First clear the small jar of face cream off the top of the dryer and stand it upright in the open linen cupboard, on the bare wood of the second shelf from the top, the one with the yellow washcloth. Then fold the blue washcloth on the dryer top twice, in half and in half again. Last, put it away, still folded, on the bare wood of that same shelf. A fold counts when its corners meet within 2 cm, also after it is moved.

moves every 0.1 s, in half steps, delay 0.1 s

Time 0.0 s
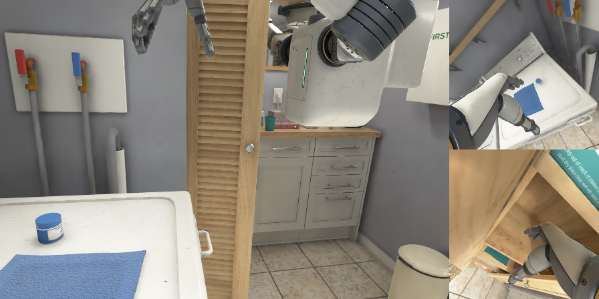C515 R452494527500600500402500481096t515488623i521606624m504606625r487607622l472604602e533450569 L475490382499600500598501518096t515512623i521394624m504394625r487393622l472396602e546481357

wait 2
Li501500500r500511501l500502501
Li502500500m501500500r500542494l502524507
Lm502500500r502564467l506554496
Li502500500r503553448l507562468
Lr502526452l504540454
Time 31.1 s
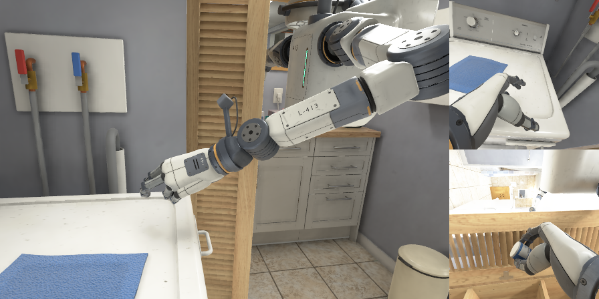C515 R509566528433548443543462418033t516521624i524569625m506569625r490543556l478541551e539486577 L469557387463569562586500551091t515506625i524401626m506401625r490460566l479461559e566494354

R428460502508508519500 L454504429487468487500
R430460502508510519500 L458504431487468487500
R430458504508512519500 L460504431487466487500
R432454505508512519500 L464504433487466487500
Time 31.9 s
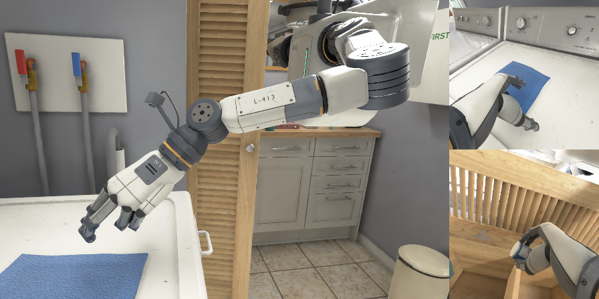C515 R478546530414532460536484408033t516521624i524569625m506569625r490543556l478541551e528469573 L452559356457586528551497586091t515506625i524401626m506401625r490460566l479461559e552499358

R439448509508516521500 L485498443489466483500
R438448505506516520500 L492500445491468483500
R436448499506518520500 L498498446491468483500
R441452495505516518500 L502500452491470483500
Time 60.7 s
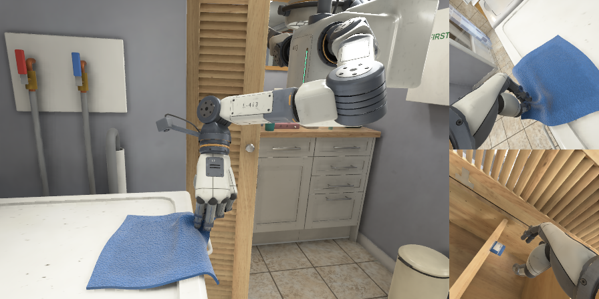C515 R461521535402510485515500401059t515510624i524584626m506583625r490540566l478539559e528452567 L487572377491598519488480597000t513464625i524451625m506448625r490457556l478458551e547506362

hold
L500502500500500500500
hold
L500500500
hold
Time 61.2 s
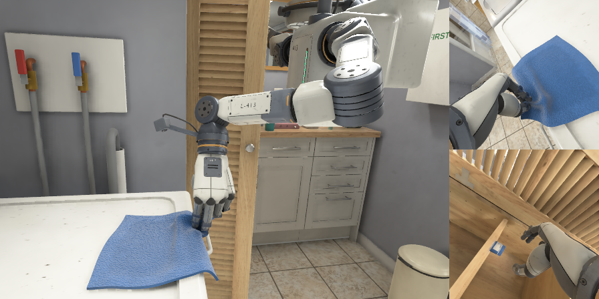C515 R461521535402510485515500401059t515510624i524584626m506583625r490540566l478539559e528452567 L486572377490598520487479597000t513464625i524451625m506448625r490457556l478458551e547506362

hold
Lt502494497i500498500m500498499r500501502l500501501
Lt502510499i501483502m500484500r500502506l501502505
Lt502521499i500475501m500477500l501503506
Lt501524500i499474499m500478500l501501507
Lt500516500m500485500r500500502
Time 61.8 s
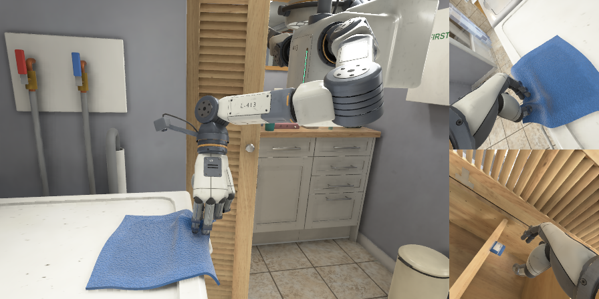C515 R461521535402510485515500401059t515510624i524584626m506583625r490540566l478539559e528452567 L486572377490598520487479597029t515476625i525433627m506431625r490459561l479461556e547506362

Lt500506500i499489498m500493500r500500502
Li499493499r500500502
Lr500500502l500500501
Lr500500502
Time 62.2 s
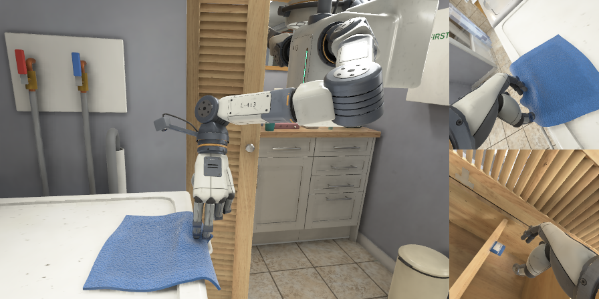C515 R461521535402510485515500401059t515510624i524584626m506583625r490540566l478539559e528452567 L486572377490598520487479597052t515486625i523419625m506421625r490459564l479461559e547506362

Lr500500502
L500502504i500499501
L498502506i501500501
L498502506i501501501
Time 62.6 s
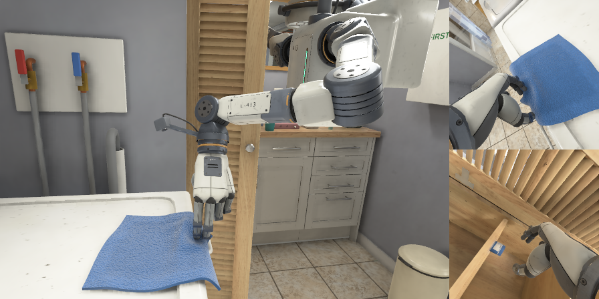C515 R461521535402510485515500401059t515510624i524584626m506583625r490540566l478539559e528452567 L486572378490598519487480597052t515486625i523417625m506420625r490459566l479461560e546506362

L498502506
L498504506i500502500
L498504506i500502500
L498504506i500502500
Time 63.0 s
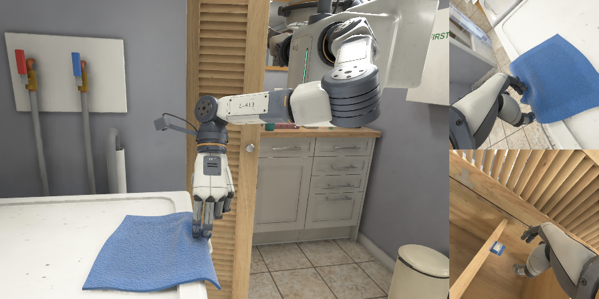C515 R461521535402510485515500401059t515510624i524584626m506583625r490540566l478539559e528452567 L486572379490598519487480597052t515486625i524419625m506420625r490459566l479461560e546507362

L499500508500502500500
L499490508498506498500i500501500
L499476508494512498500
L498460506488518499500
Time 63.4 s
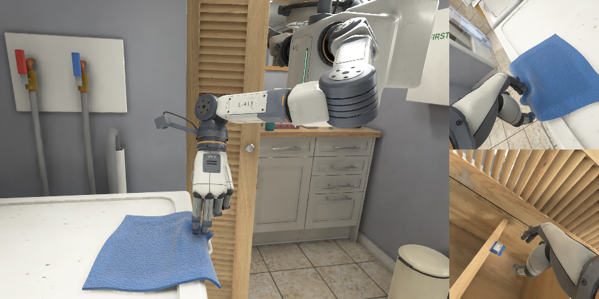C515 R461521535402510485515500401059t515510624i524584626m506583625r490540566l478539559e528452567 L486570381492598517491482598051t515486625i524421625m506420625r490459566l479461560e545507363

L498450506484522497500e490480497
L501460508482524501500e494482496
L503476508480526506500
L507490507481528508500
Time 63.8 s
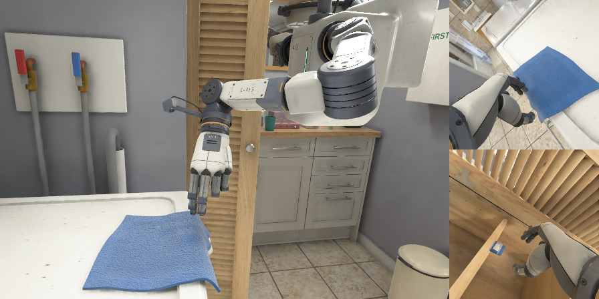C515 R460521535402510485515500401059t515510624i524584626m506583625r490540566l478539559e528451568 L486562382493600507507494600051t515486625i524421625m506420625r490459566l479461560e544504362

L509498509483530509500
L509502509483530511500
L507502509481528512500
L507502509481528512500
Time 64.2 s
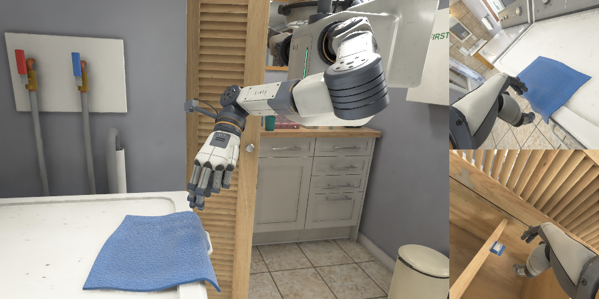C515 R461521535402510485515500401059t515510624i524584626m506583625r490540566l478539559e528452568 L487561383485599495528510595051t515486625i524421625m506420625r490459566l479461560e547503361

L509502509483528511500
L509502509483530511500
L509502509483530511500
L509502509483528511500
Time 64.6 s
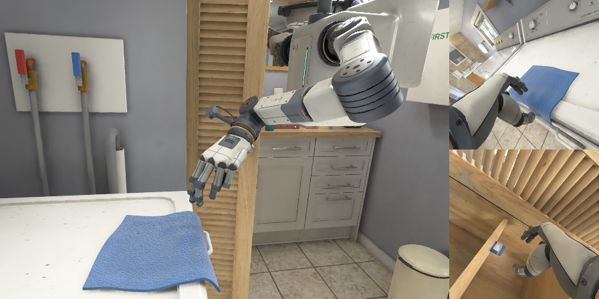C515 R461521535402510485515500401059t515510624i524584626m506583625r490540566l478539559e528452568 L488561385475596485547526585051t515486625i524421625m506420625r490459566l479461560e550504360

L509502507483528511500
L509502509483528511500
L509502507481530512500e516494495
L509502507481530512500e515492493
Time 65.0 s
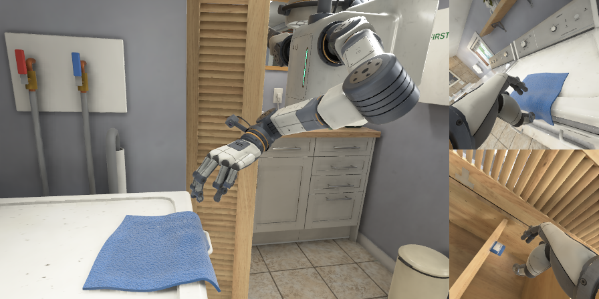C515 R461521535402510485515500401059t515510624i524584626m506583625r490540566l478539559e528452568 L490561386463590479561541568051t515486625i524421625m506420625r490459566l479461560e555504359

L507502507483528511500
L509504507483528511500
L509504507483530511500
L509502507483528511500
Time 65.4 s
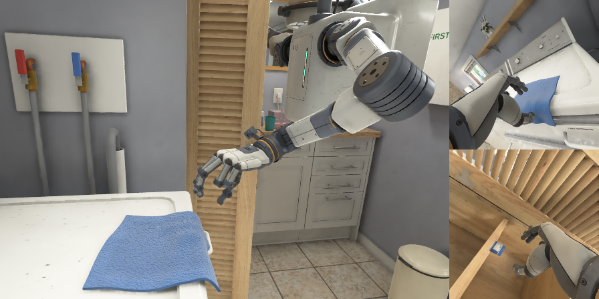C515 R461521535402510485515500401059t515510624i524584626m506583625r490540566l478539559e528452568 L491562388449583477570556544051t515486625i524421625m506420625r490459566l479461560e560503357

L508502505485526511500
L506502504489520509500
L502502504492512505500
L502500502496506502500
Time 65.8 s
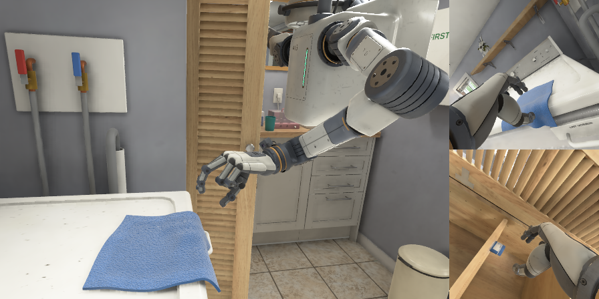C515 R461521535402510485515500401059t515510624i524584626m506583625r490540566l478539559e528452568 L492562389441577477572563529051t515486625i524421625m506420625r490459566l479461560e562502356

hold
L500500500
hold
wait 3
Le510506501
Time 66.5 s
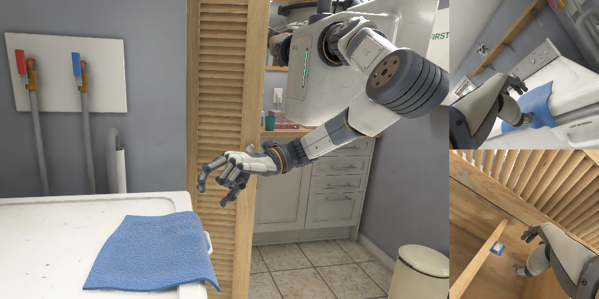C515 R461521535402510485515500401059t515510624i524584626m506583625r490540566l478539559e528452568 L493562389440577478572564527051t515486625i524421625m506420625r490459566l479461560e563502356

Le520510502
Le522510502
Le520510502
Le518508503
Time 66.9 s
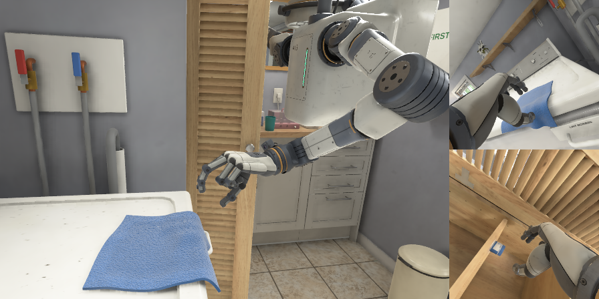C515 R461521535402510485515500401059t515510624i524584626m506583625r490540566l478539559e528452568 L493562389440577478572564527051t515486625i524421625m506420625r490459566l479461560e566503357

Le520510504
Le520510504
L498500498500500498500t500502500i500497500m500498500
L492500495500500494500
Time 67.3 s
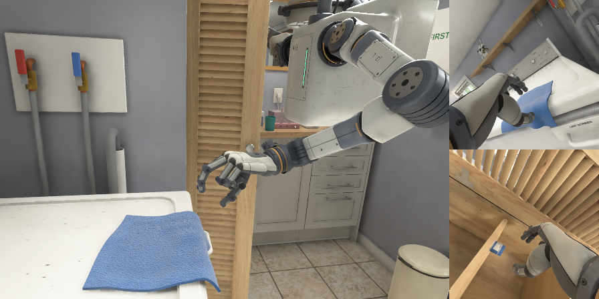C515 R461521535402510485515500401059t515510624i524584626m506583625r490540566l478539559e528452568 L493562389440577478572564527051t515486625i524421625m506420625r490459566l479461560e570505357

L483502487501500488500
L472504478500502480500
L463504469502502472500
L455504463501502466500
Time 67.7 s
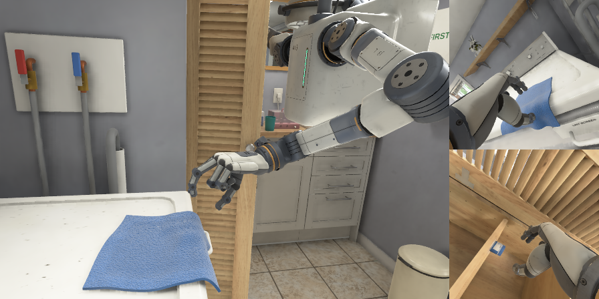C515 R461521535402510485515500401059t515510624i524584626m506583625r490540566l478539559e528452568 L488563386449583478579555526055t515488625i524418625m506419625r490459566l479461560e570503357

L453506460501502464500
L451506460503502462500
L451506462503500462500
L453508462503502464500
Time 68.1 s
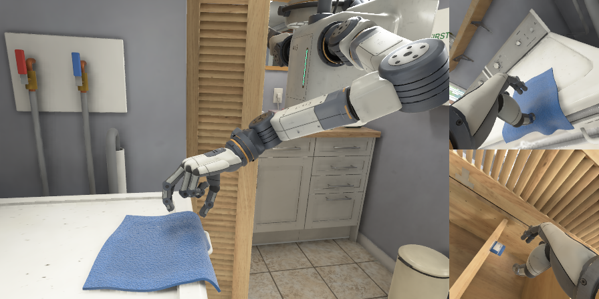C515 R461521535402510485515500401059t515510624i524584626m506583625r490540566l478539559e528452568 L478564377474594480591531526055t515488625i524418625m506419625r490459566l479461560e565499355

L459508463505504467500
L473504466508506475500
L494502470511508487500
L514498473516512501500
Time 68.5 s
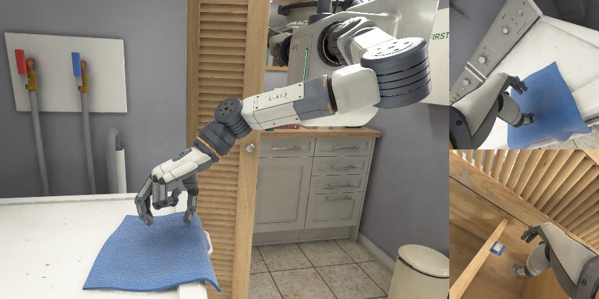C515 R460521535402510485515500401059t515510624i524584626m506583625r490540566l478539559e528452568 L472566370494599485597510524055t515488625i524418625m506419625r490459566l479461560e558498356

L530494474521514512500
L540494477524514520500
L544494478524516524500
L544494478524516524500
